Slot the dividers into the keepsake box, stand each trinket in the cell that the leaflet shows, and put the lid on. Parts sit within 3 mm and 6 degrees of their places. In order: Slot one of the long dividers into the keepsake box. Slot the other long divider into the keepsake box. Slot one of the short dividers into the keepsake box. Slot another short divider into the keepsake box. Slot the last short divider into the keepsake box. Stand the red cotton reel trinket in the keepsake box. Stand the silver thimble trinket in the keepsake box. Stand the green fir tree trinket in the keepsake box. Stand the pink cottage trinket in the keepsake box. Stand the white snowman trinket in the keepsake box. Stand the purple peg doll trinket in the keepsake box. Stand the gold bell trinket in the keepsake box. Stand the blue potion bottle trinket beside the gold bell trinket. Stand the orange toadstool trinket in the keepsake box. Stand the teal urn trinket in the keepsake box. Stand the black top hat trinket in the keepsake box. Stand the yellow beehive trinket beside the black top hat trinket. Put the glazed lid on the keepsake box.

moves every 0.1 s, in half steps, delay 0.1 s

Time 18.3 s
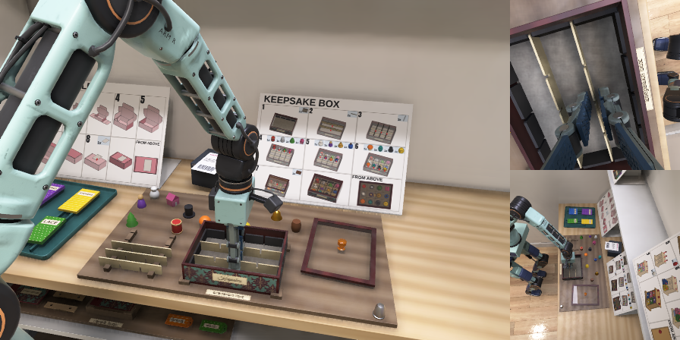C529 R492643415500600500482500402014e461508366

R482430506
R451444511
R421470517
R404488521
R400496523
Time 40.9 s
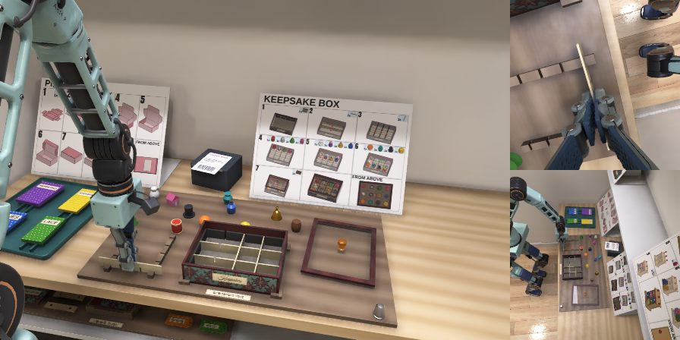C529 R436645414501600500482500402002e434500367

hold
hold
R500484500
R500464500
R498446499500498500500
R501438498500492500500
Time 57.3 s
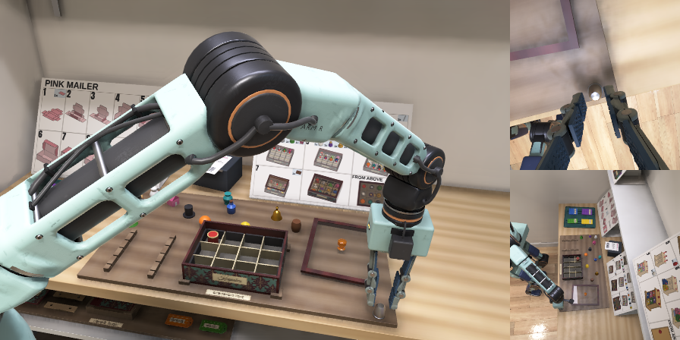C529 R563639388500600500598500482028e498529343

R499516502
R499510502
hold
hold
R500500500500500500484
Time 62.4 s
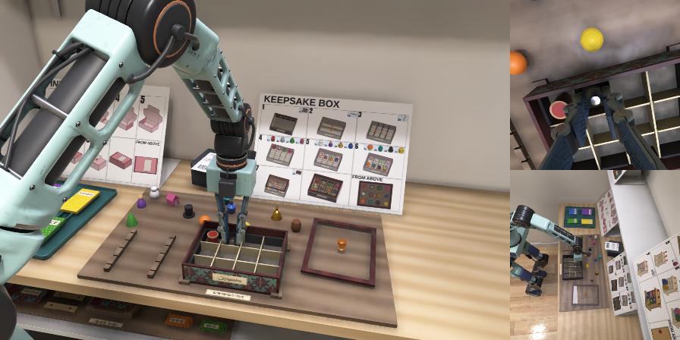C529 R490641434500600501598501483021e470515369

R499464502
R489440504
R475432508500500500504
R445452519
R417482530
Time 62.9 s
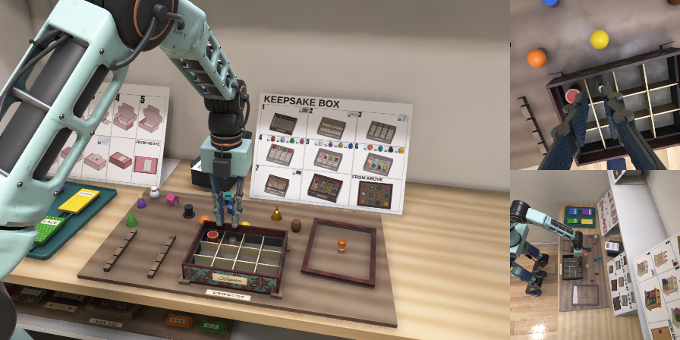C529 R486628436500600501598500482023e466510365

R402500536
R400502536
R399502533
R401500532e467504524
R398500532e468506526
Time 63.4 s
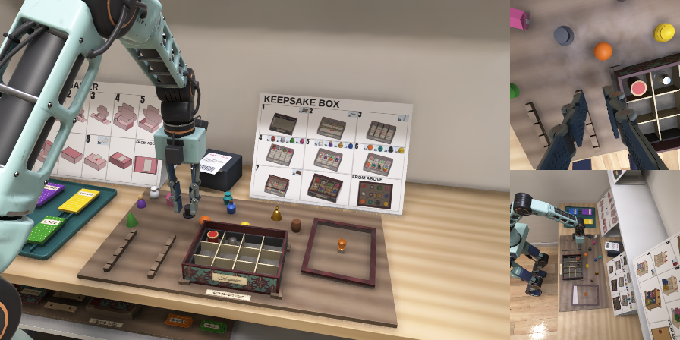C529 R460628445500600501598500482025e455508371

R399500533
R401500534
R404504534
R412516531500502500500
R424528525
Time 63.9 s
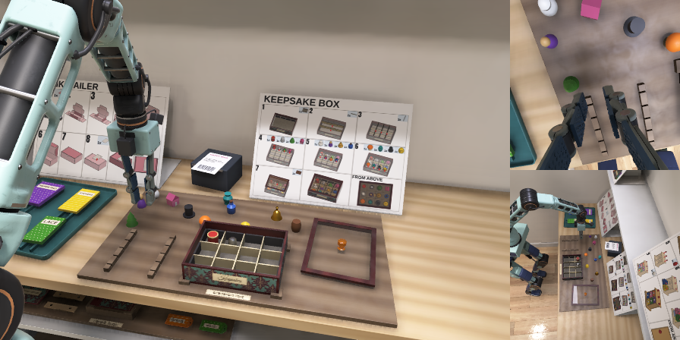C529 R433628454500600500598500482025e445511379

R456536515
R484536507
R499524502
hold
hold
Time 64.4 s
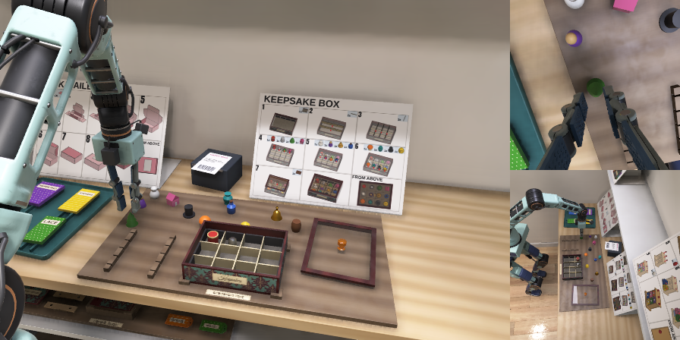C529 R425636457500600500598500482025e440516386

hold
R502512501
R502524501500498500500
R500530500
R500526500
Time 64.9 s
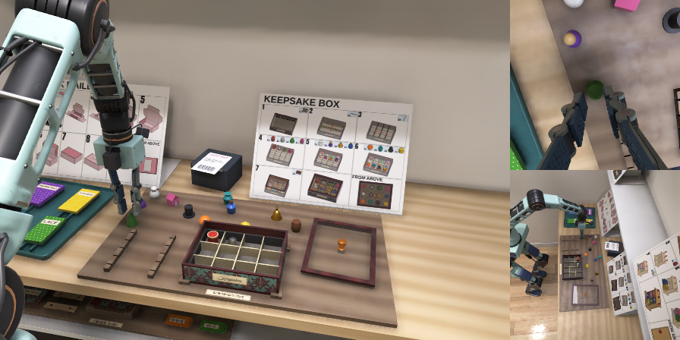C529 R425639457500600500598500482025e440517387

R500516500
R501506498
hold
R500500500500500500484
hold
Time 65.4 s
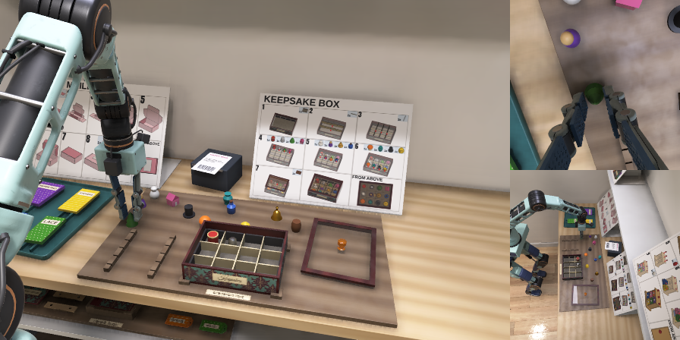C529 R425642457500600500598500482025e440519388

hold
hold
hold
hold
R500482500
R500462500
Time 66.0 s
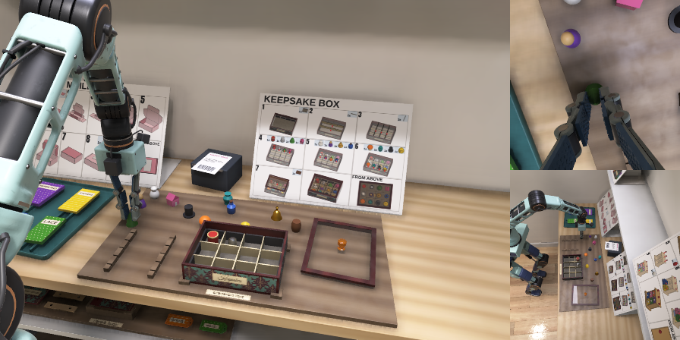C529 R425642457500600500598500482015e440519388

R503436497
R511424496
R543438486
R577464476e539478462
R598484470
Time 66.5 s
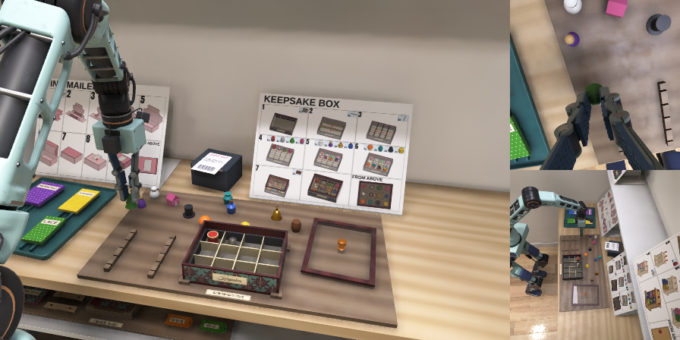C529 R429627455500600501598500483015e441512381

R602494468
R601500467
R602502468
R604502467
R605502468
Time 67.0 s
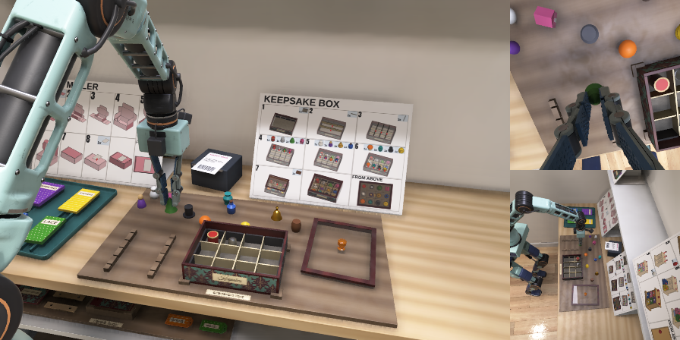C529 R456625447500600501598500483015e453508372

R605502468
R604502467
R601502467
R599502468
R597510469e545514480
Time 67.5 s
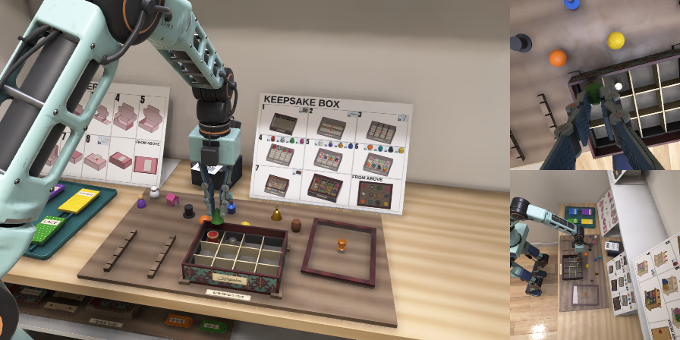C529 R484625438499600500598501483015e463509366

R583520473
R551530483
R518536494
R501524498
R498508499501502498500
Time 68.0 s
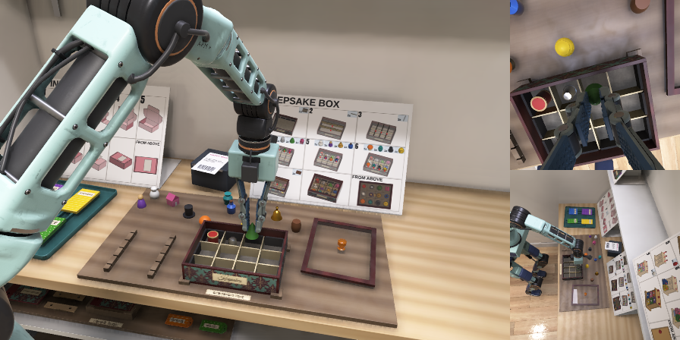C529 R501632432499600500598501483015e472514364

hold
R500500500500500500500
R502502501
R500510503
R499518502
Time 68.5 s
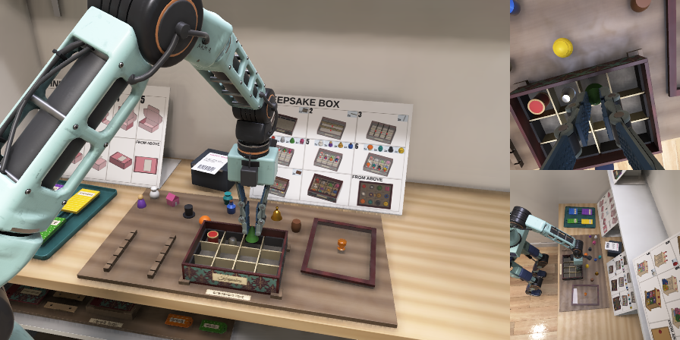C529 R501633432500600501598500482015e472514364

R500528500
R500532500
R500528500
R500518500500500500514
R500508500500500500505
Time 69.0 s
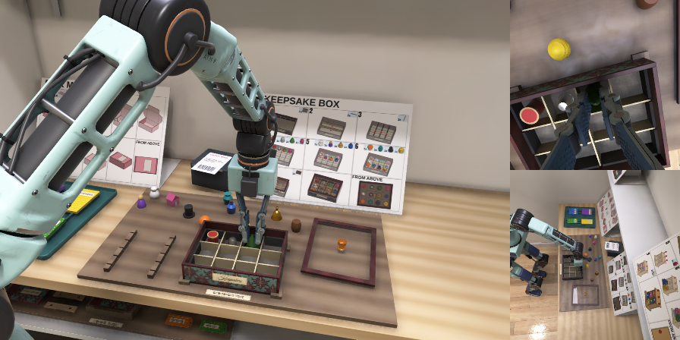C529 R501640432500600500598500482015e474517367

R502502501
hold
hold
hold
R500484500
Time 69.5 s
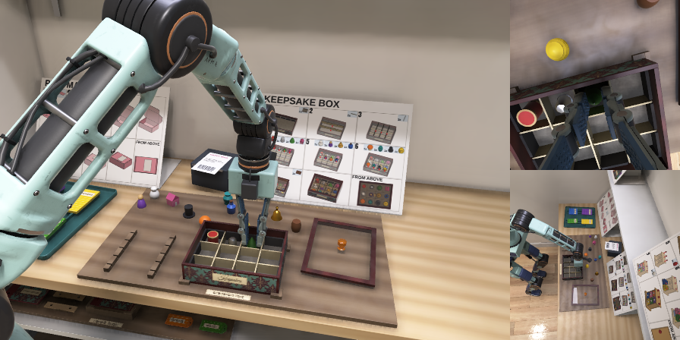C529 R501641432500600500598500482020e474517367

R499464502500502500500
R491440508500506500500
R476432519500512500514
R453452541500516500500
R432484560500518500500
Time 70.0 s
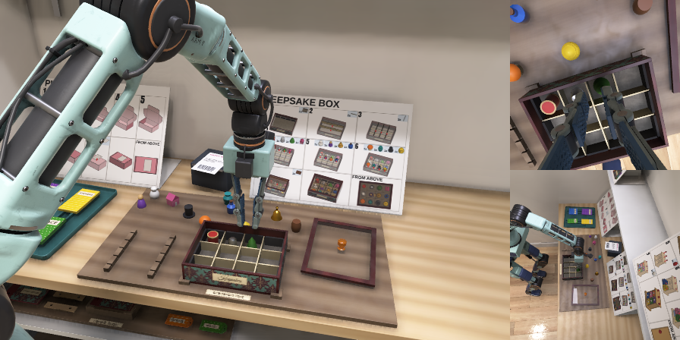C529 R498628435500600501597500476024e470513365

R418500573500520500500
R417500574500520500500
R418500573500520500500
R418502573500520500500
R418502573502520501500
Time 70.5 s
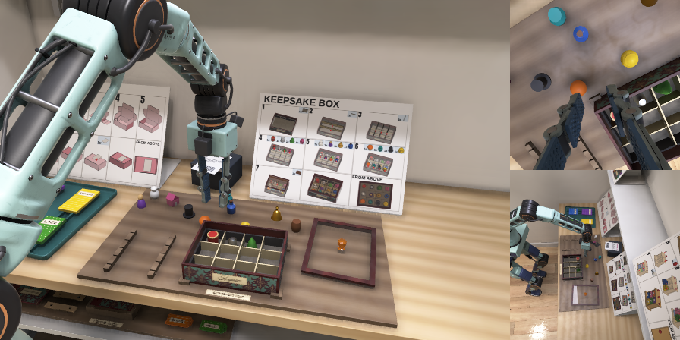C529 R476627454500600500591500458035e460516377

R417502571502518501500e466532547
R417502571500518500500e465538549
R420502571500520500500
R425510568503518500500
R436522558503516500500
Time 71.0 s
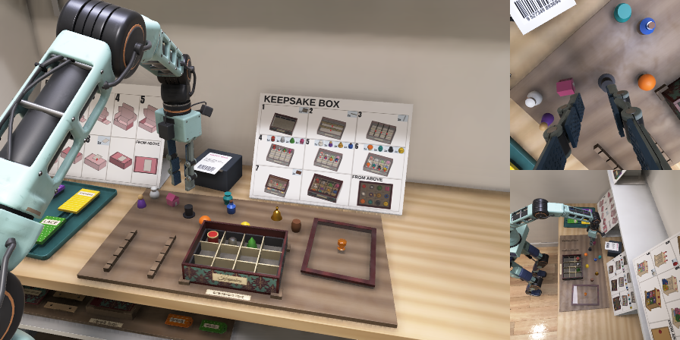C529 R454628474500600500582500442035e450525390

R461534535
R483540517
R497526503
hold
R501500498500502500500
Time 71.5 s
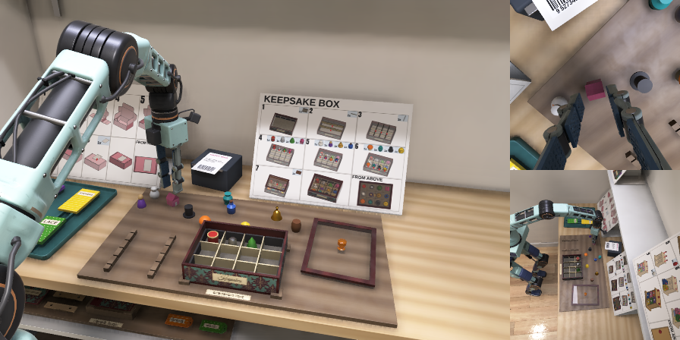C529 R447635480500600500579500438035e444534398

hold
R500500500500500500500
hold
R500500500
R500506500
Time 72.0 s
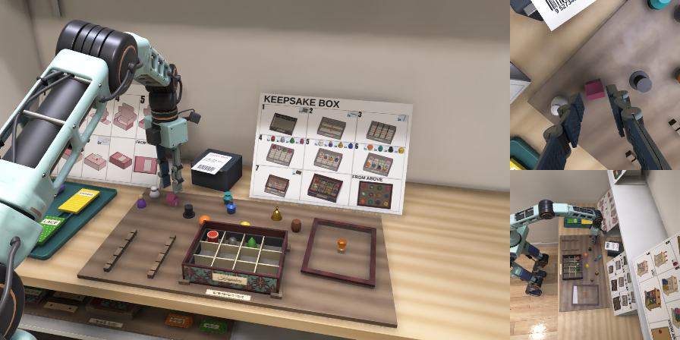C529 R447635480500600501578500438035e444534398

R500516500500498500500
R498522499
R498524499500498500500
R497518500
hold
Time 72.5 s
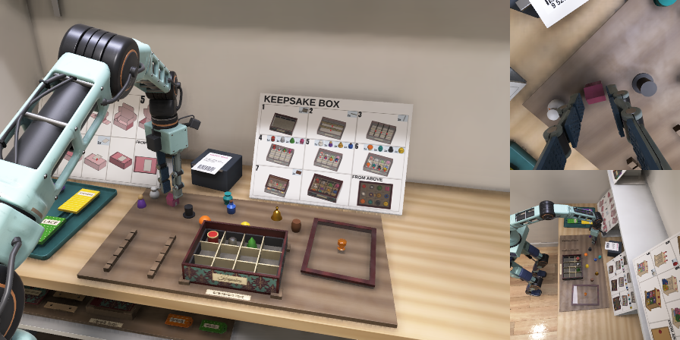C529 R446640480500600500579500439035e444536399

R502502501
R502500501500500500485
hold
hold
hold
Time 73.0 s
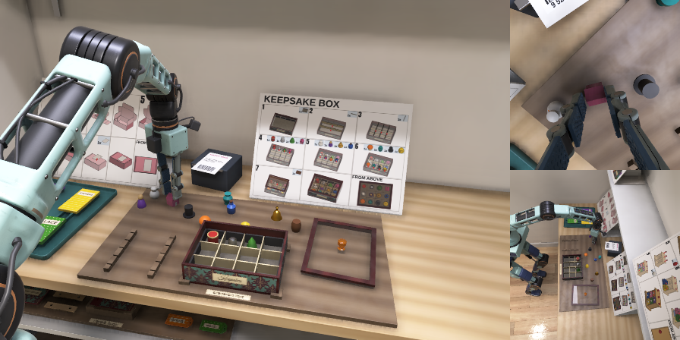C529 R447640480500600500579500439026e444536399

hold
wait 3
R500484500
R500466500
R501440498502506501500
R507428495502514501500
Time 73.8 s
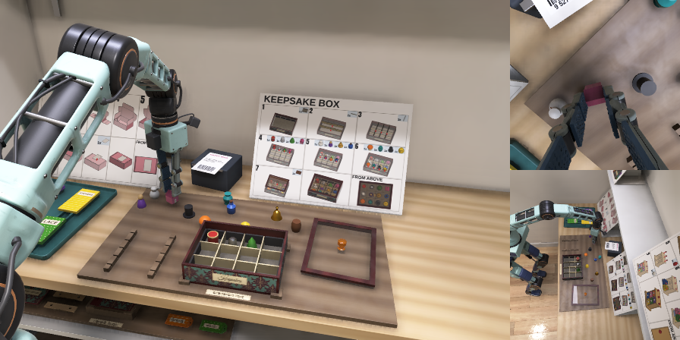C529 R446637480500600500579500439025e444535398

R531436476502524501500
R556458455500532503500
R573478444502536504500
R577492439502536504500
R579500436503534503500
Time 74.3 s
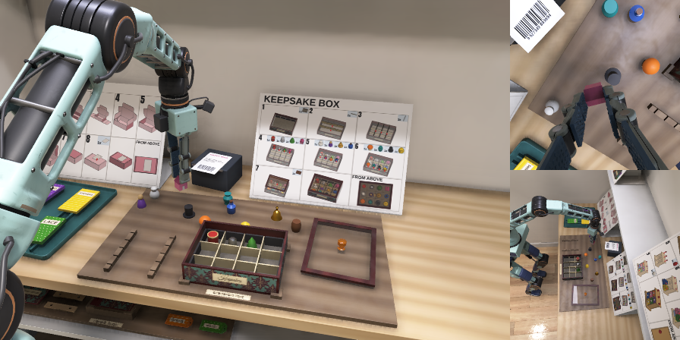C529 R457623472499600503563503422025e448522389

R582500436502534501500e533466454
R581500437502536501500e532472456
R581500437502536501500
R581500437502534501500
R581500437503534500500
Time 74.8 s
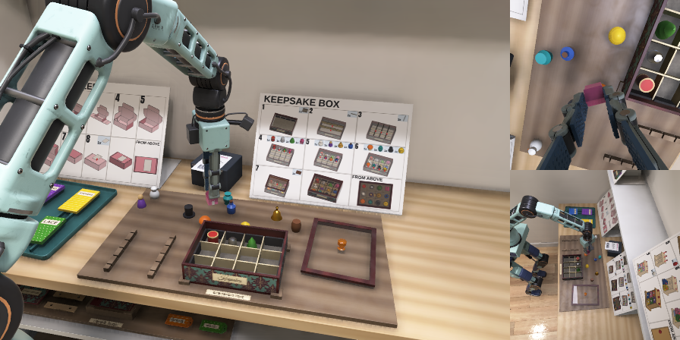C529 R479623455498600506533506406025e456513376

R581502437503536500500
R584500437503536500500
R583502439503534500500
R580506439503534500500
R569518446503532500500
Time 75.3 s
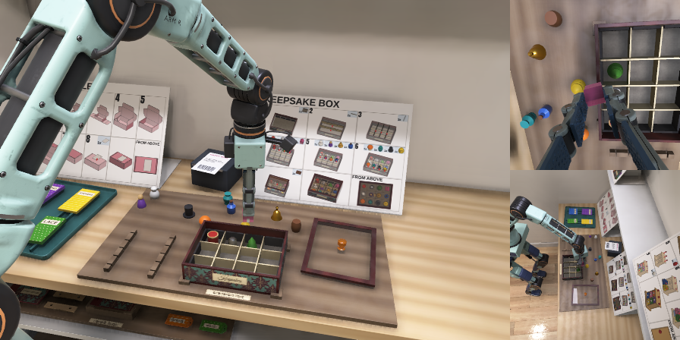C529 R501624438500600510501510400025e461509367

R554534457503528500500
R531542476501516498500
R509540492
R500524500
hold
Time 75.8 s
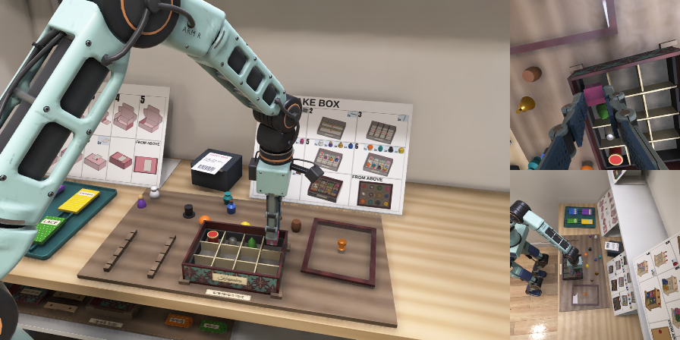C529 R512632428502599511482512402025e466510365

hold
hold
R500512500
R500524500
R502530501
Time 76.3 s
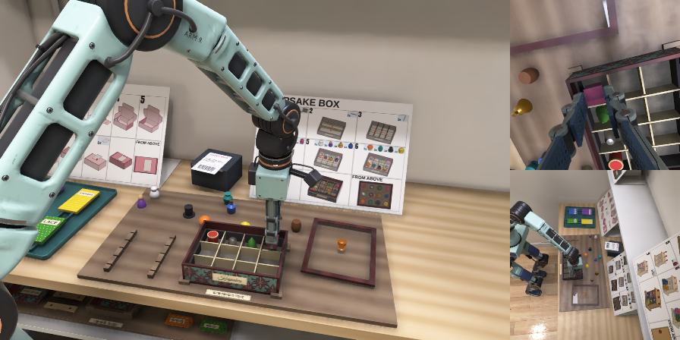C529 R512635428503599511482511402025e467511366

R499524502500500500514
R499512502500500500506
R500504500
hold
hold
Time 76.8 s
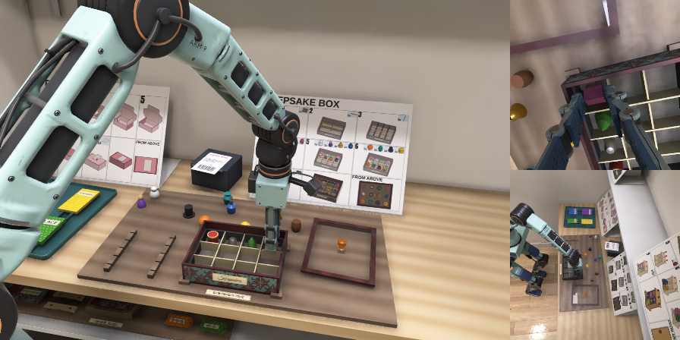C529 R512638428503599511482511402031e468513368

hold
R502484501
R497464503
R483446514500506500500
R461444528497512500495
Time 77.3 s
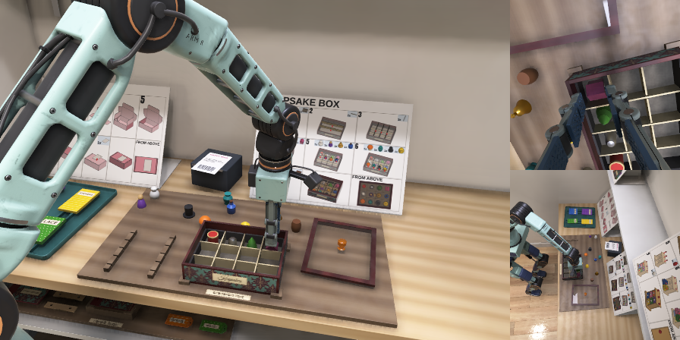C529 R512633429503599511482511402031e467512367

R437464547497518500500e462488515
R422488560497522500500
R413502563496522502500
R409502565496522502500
R412500565496522502500
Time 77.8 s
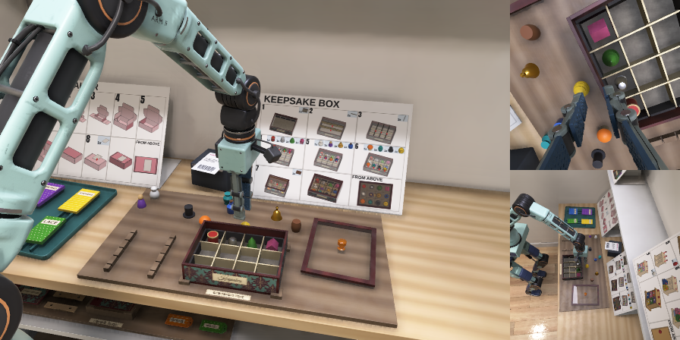C529 R493627443504600508464509407026e456509372

R412500565497522500500
R412502565499522502500
R409500565497522503500
R412500562497522503500
R412500565497522503500
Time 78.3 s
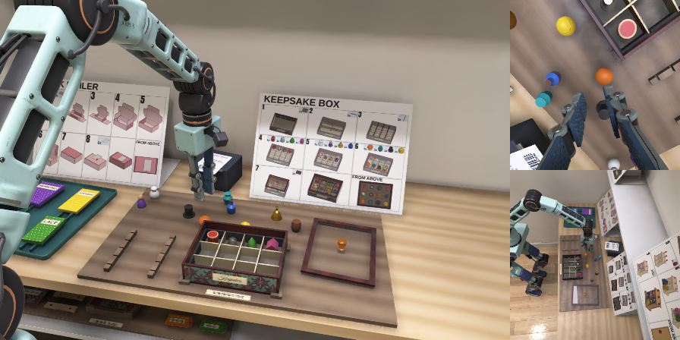C529 R469627460503600504445505416026e443515383

R411500566499520502500
R411502566499520502500
R412502565497522503500
R414504566497522503500
R419514563499520502500
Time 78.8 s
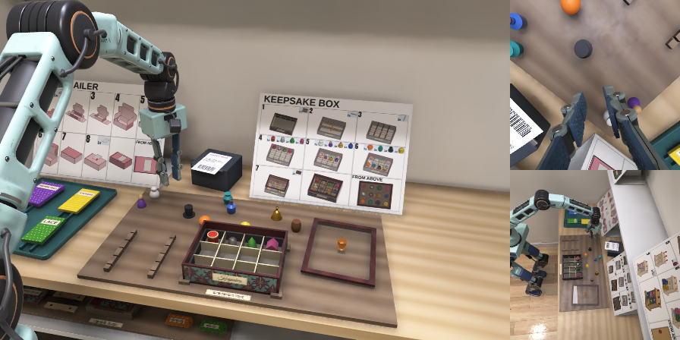C529 R445627478502600500429501429026e432526395

R427524553500518503500
R455534532500512503500
R484540513
R500526503
R500508500
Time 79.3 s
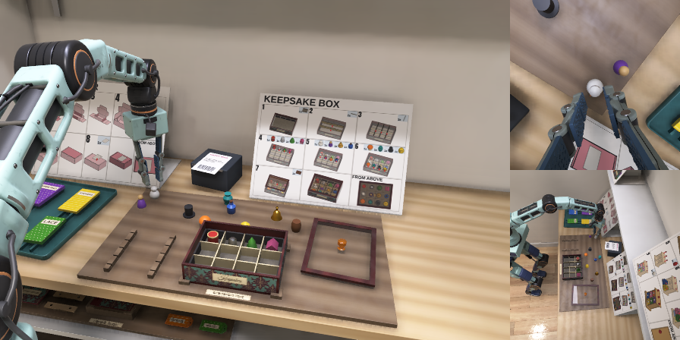C529 R432635487501600499422500438026e425541404

hold
R500500500
R500502500
R500510500
R500520500500498500500
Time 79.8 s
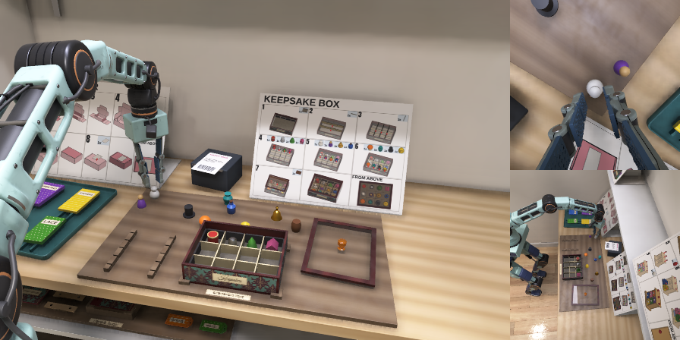C529 R432636487500600500422500437026e425541404

R501524498
R501522498
hold
R500506500
R500500500
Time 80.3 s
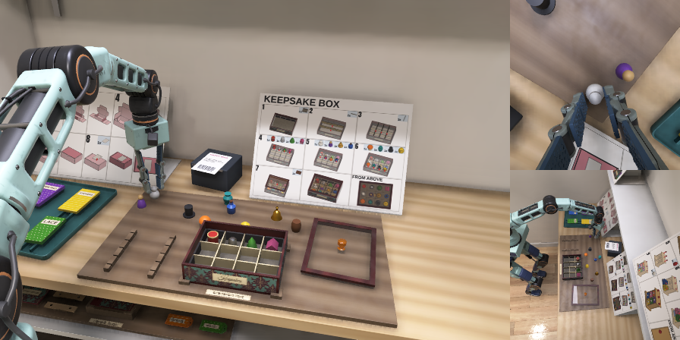C529 R432640487500600499423500437026e425543404

R500500500500500500484
hold
hold
hold
hold
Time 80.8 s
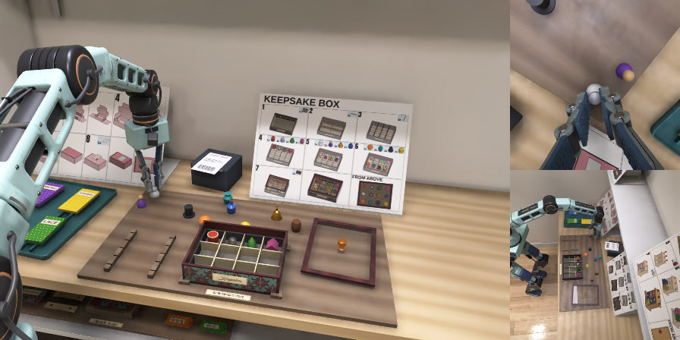C529 R432641487500600500423500437016e425543404

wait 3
R500482500
R500466500
R500454500500496500500
R500452500500490500500
R501456498500478500500
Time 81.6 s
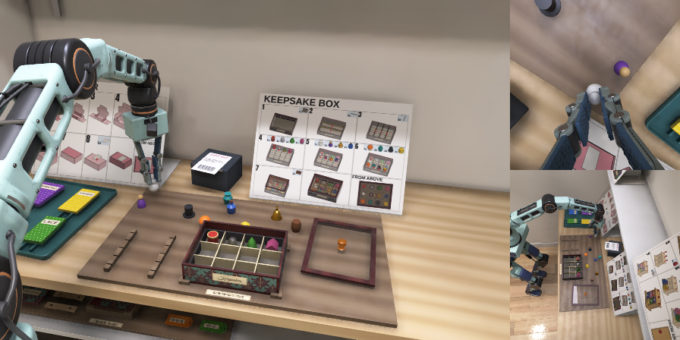C529 R432633487500600500424500435015e425540403

R503464497500468500500
R506470492500464500500e515480489
R510474485500462500500e517474486
R515482479500462500500e517470483
R516490474500462500500
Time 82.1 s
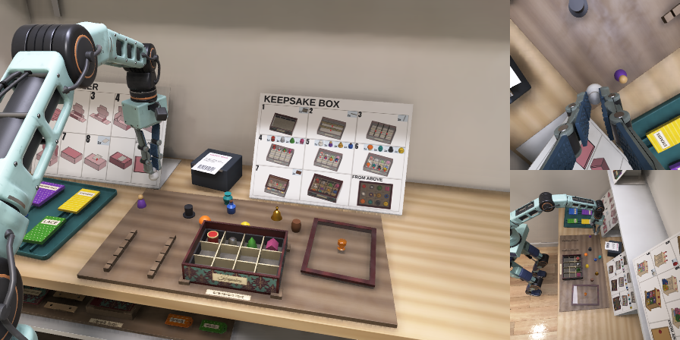C529 R434624485501600500448501415015e428534400

R519496474497464500500
R520498473497462500500
R520502473500462500500
R519500471500462500500
R519500471500464500500
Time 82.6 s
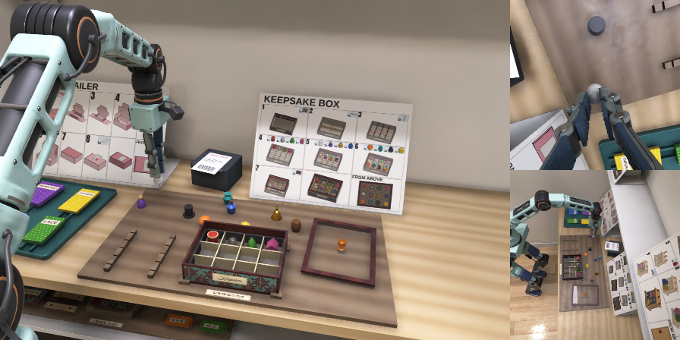C529 R439624478501600500481501402015e432527395

R517500473500464500500
R519500474500462500500
R519500474499462502500
R519500471497464500500
R519500471498464499500
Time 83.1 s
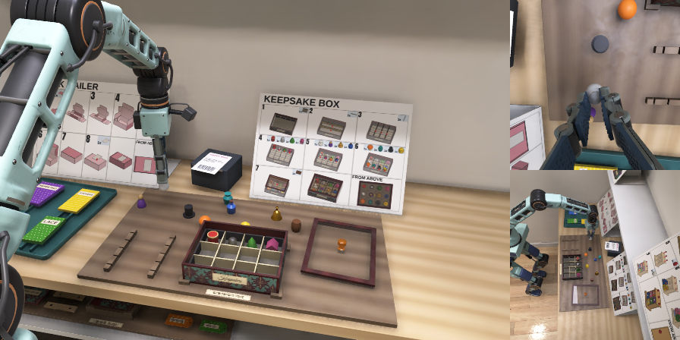C529 R444624471500600500516500401015e437521390

R519498471500462500500
R520498473500462500500
R520500473500464500500
R519500471500464500500
R519500471499462502500
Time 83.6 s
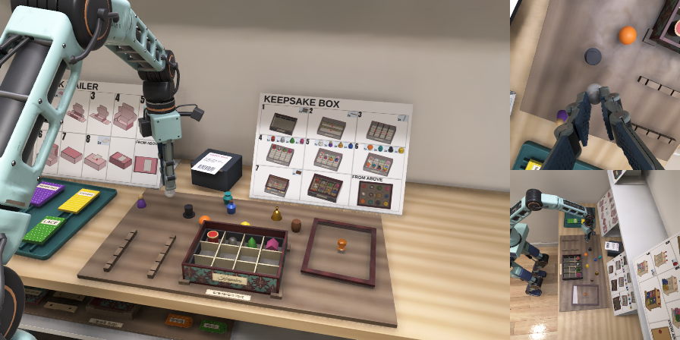C529 R449624463500600501549500413015e441516385

R520500473499462502500
R519500474500464500500
R520500473500464500500
R519500471498462499500
R520500473498462499500
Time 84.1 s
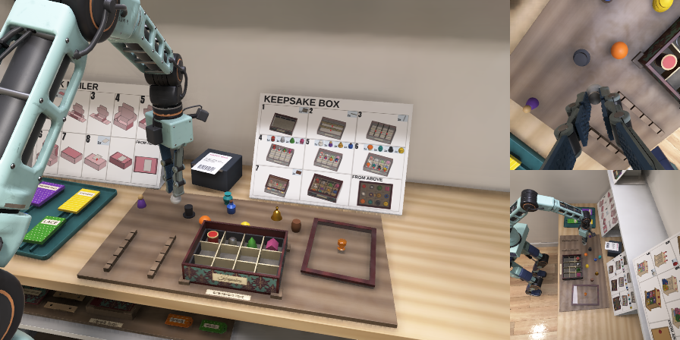C529 R455623455500600501576501435015e446512379

R519500474500464500500
R519500471500464500500
R519500471499462502500
R519500474499462502500
R520502473500462500500e524492478
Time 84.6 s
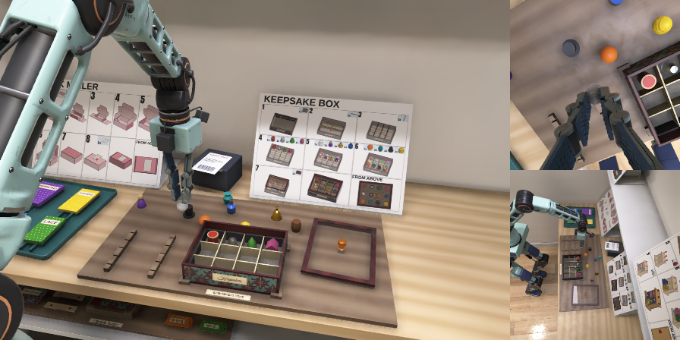C529 R460623448500600500594500466015e450509373

R520502473500464500500
R519500471500464500500
R519500474500462500500
R519498474500462500500
R519500471498464499500
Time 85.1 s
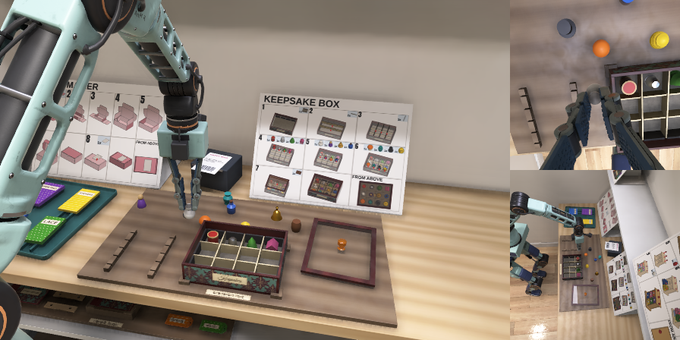C529 R465624441499600501600501501015e455506368

R519500471498464499500
R520500473500462500500
R520500473499462502500
R517500473499464502500
R517502473500464500500
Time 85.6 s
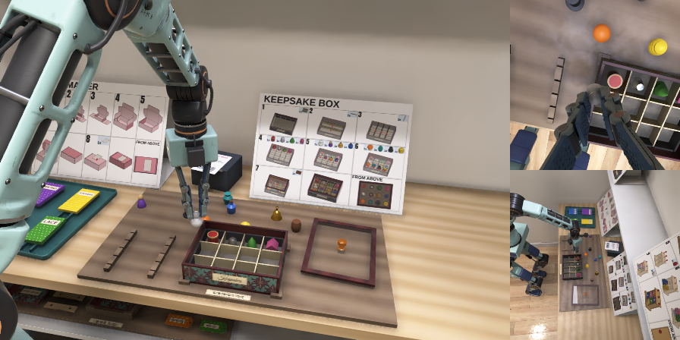C529 R470624434499600500594501535015e459504362

R520502473500462500500
R520502473500462500500
R519506474500464500500
R515516479500468500500
R509528486500472500500
